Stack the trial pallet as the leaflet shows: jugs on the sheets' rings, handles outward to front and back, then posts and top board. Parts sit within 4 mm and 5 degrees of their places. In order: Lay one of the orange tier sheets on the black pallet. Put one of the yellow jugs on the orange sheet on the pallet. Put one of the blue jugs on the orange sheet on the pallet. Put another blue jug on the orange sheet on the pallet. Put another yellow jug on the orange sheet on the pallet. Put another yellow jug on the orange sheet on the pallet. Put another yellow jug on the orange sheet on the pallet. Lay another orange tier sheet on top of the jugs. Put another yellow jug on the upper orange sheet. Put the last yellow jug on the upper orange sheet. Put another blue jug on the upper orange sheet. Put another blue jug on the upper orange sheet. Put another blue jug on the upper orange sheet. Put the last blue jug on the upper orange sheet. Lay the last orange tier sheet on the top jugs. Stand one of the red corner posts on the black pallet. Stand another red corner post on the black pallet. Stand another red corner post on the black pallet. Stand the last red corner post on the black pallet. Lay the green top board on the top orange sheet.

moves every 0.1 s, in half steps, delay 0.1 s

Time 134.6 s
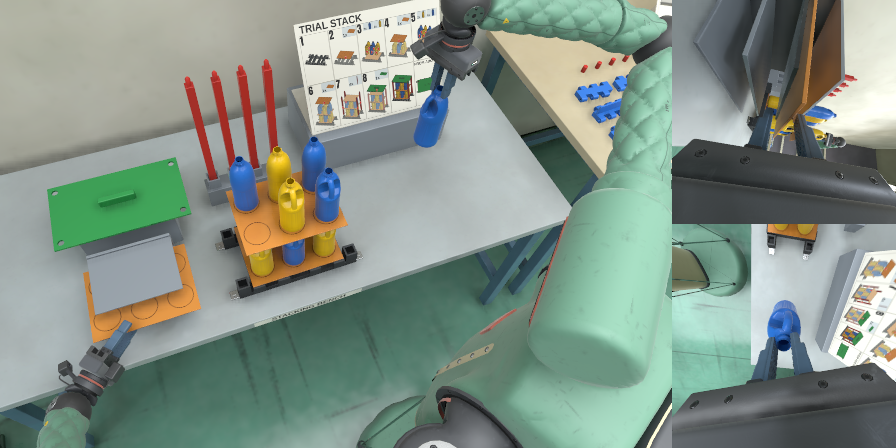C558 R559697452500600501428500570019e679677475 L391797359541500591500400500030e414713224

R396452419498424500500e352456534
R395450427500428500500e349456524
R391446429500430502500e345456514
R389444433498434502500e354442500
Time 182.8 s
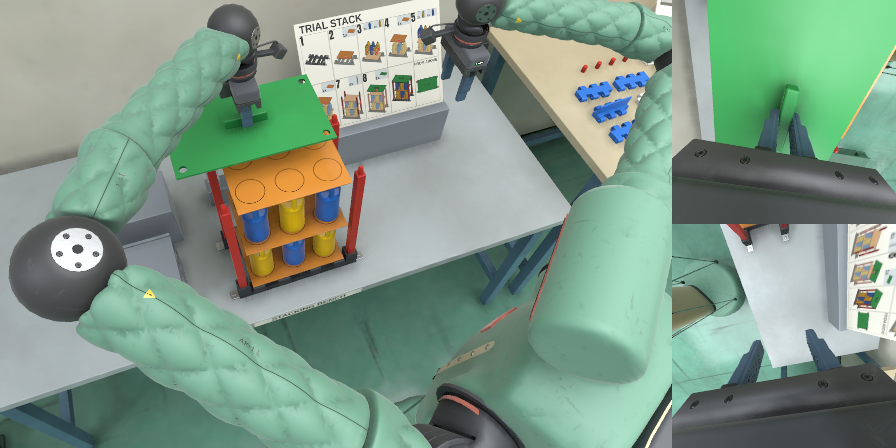C558 R571703463500600500465500594059e693679468 L464703433499600501536501407016e431633311

L584534444e502498500
L554540462e501506510
L525536480
L505522492
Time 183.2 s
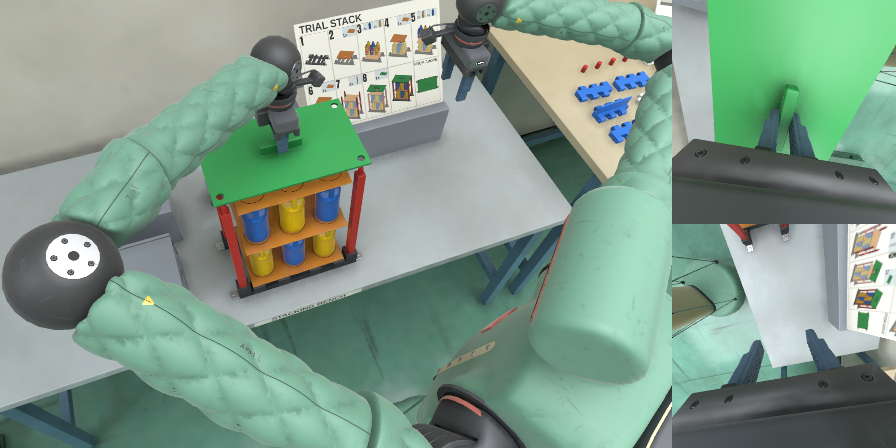C558 R571703463500600500465500594059e693679468 L479710423499600500536500407016e432630308

hold
hold
hold
hold
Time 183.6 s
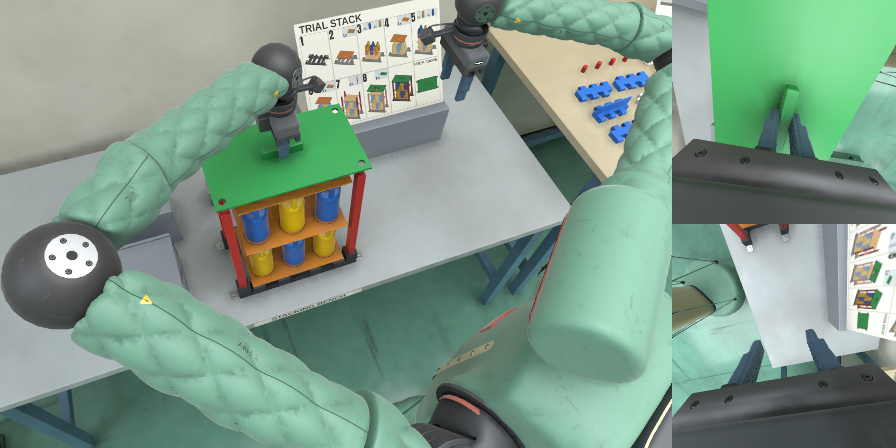C558 R571703463500600500465500594059e693679468 L479713423500600500536500407016e431632308

hold
L500498498
L498500498
L498502498
L500506498
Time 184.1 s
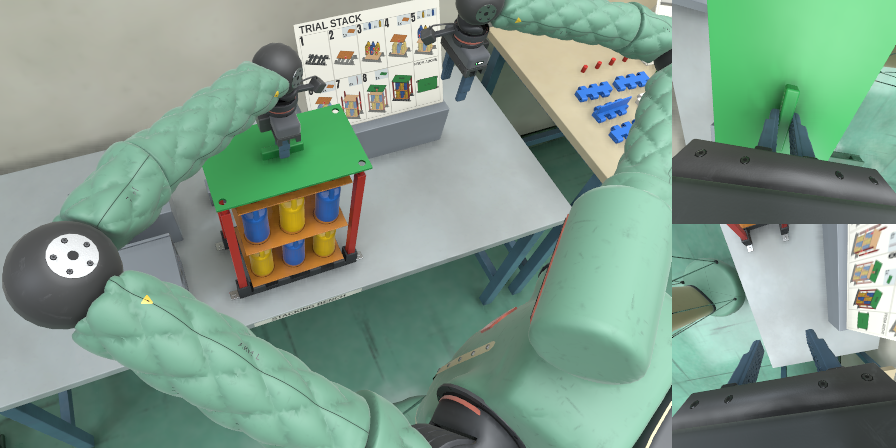C558 R571703463500600500465500594059e693679468 L479713423500600500536500407016e431632308

L502508496
L502508496
L500506496
L500508498
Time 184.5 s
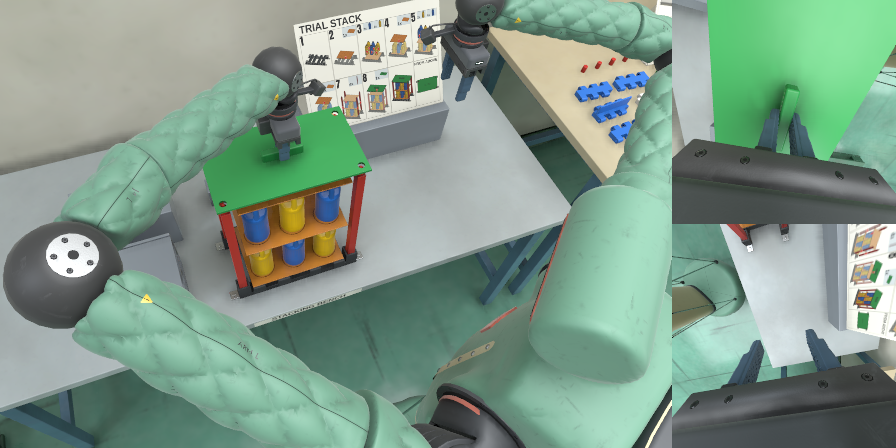C558 R571703463500600500465500594059e693679468 L479715423500600500536500407016e431633309

L500508496
L500508496
L500506496
L500506496
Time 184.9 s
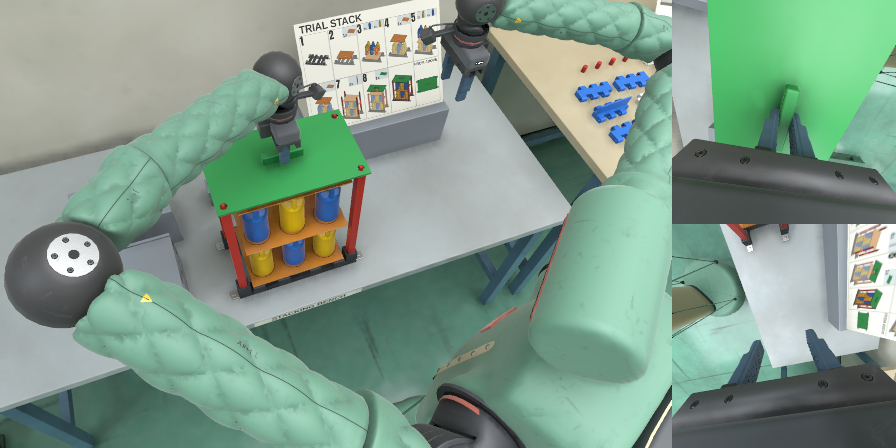C558 R571703463500600500465500594059e693679468 L479718423500600500536500407016e430634309

L500508496
L500508498
L500506498
hold
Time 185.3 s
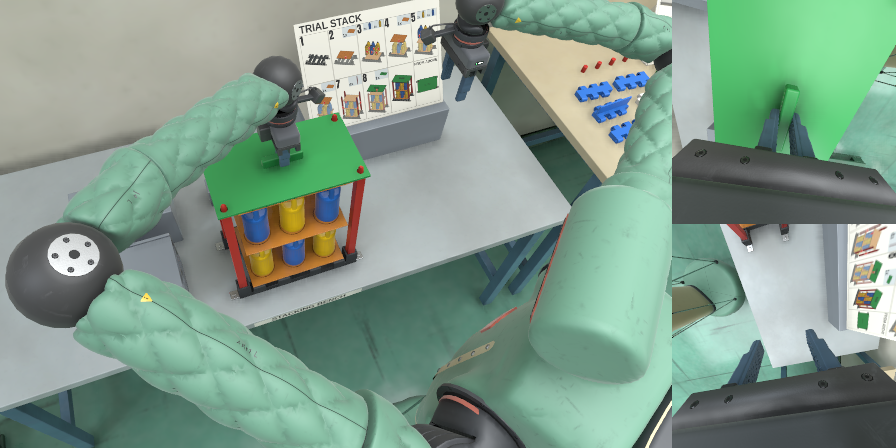C558 R571703463500600500465500594059e693679468 L479720423500600500536500407016e430635310

hold
L500496496
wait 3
L502498498500500500540
L502498498500500500540
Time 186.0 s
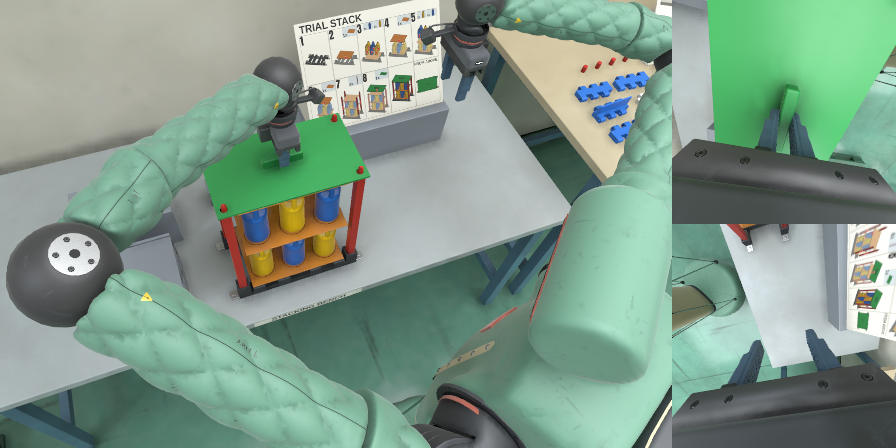C558 R571703463500600500465500594059e693679468 L479720423500600500536500407016e430635310

L500498496500500500540
L500498496500500500540
L500496496500500500540
L500496496500500500534
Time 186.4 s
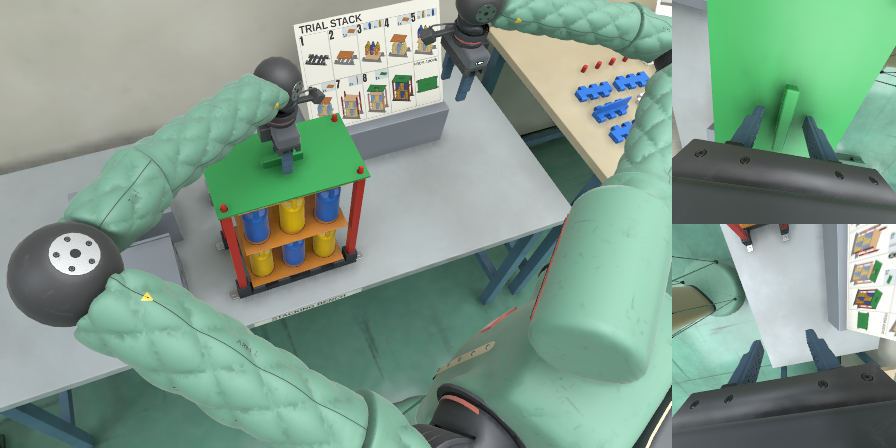C558 R571703463500600500465500594059e693679468 L479720423500600500536500407059e430635310

hold
hold
L500492498
L502476496
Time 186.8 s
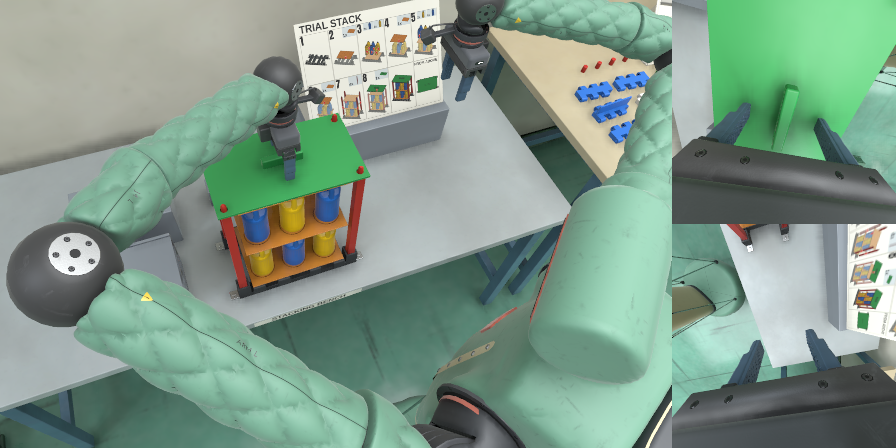C558 R571703463500600500465500594059e693679468 L479720423500600500536500407090e430635310

L495456488502500500500
L480438465
L462432442
L445432424
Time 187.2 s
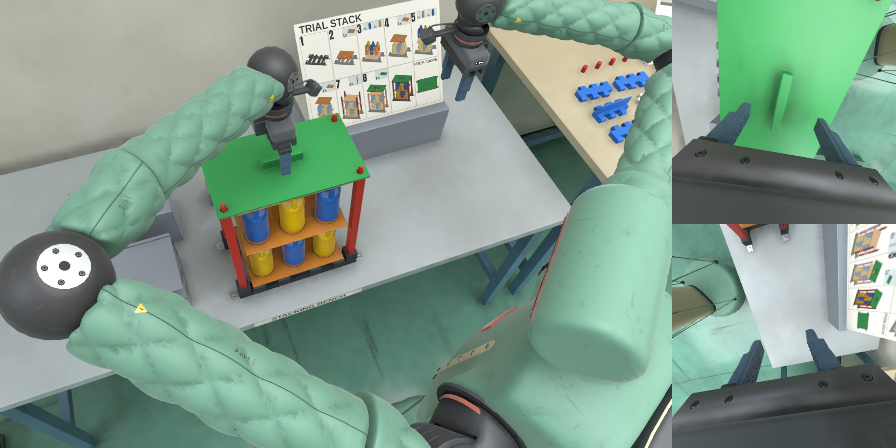C558 R571703463500600500465500594059e693679468 L475709417500600501536501407090e429631300

L441440420
L454454439
L474464464e498494474
L491482485
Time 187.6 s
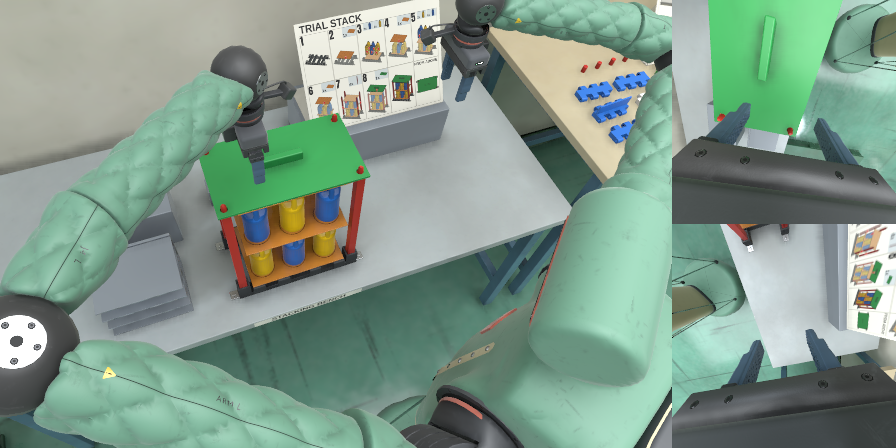C558 R571703463500600500465500594059e693679468 L465699405500600501536501407090e426630285

hold
hold
L498496496
hold
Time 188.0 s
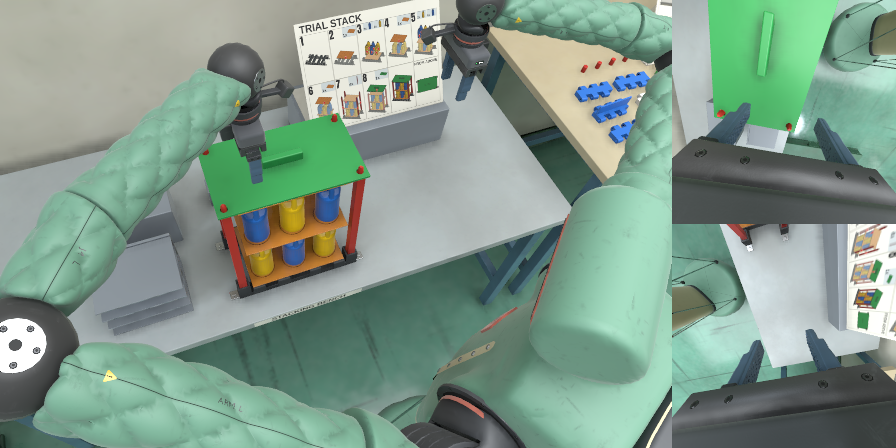C558 R571703463500600500465500594059e693679468 L465698405500600500536500407090e426629284

hold
L500496494
hold
hold
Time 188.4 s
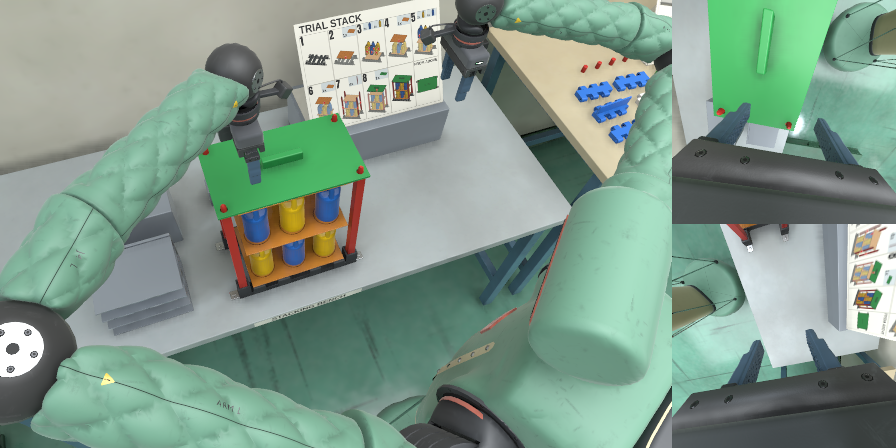C558 R571703463500600500465500594059e693679468 L465698404500600500536500407090e426629284

hold
hold
hold
hold
